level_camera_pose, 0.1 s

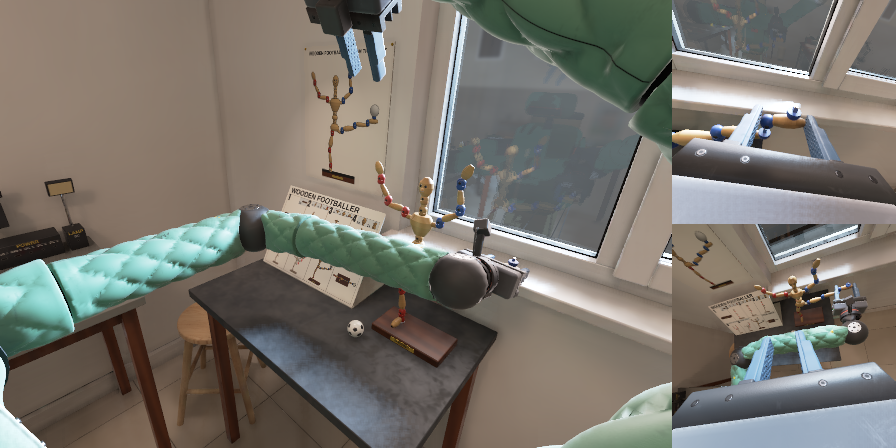R 42 -18 529, 29 77 57, 78 15 -60, 32. L 351 338 588, 73 23 64, 66 1 -75, 58. Camera 630, 1 39 92, 100 -2 0
R511496382529577557578515440032 L588584397573523564566501425058

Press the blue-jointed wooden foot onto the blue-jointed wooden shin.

R510496382 L588586398572523565567501426048
